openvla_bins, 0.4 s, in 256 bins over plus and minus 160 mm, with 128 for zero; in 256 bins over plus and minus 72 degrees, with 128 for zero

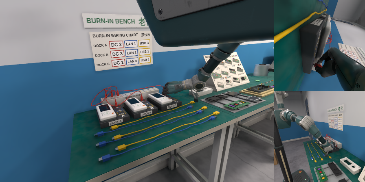R 190 11 875, -44 19 88, -88 11 -47, 0, tips 15 36 124, 16 57 126, 7 45 63, -10 43 56, -22 42 51. Base. Camera 345, -7 -95 -31

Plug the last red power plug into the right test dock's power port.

131 136 132 126 127 130 0 129 129 127 129 127 128 128 128 127 128 128 128 128 128 128 128 128 128
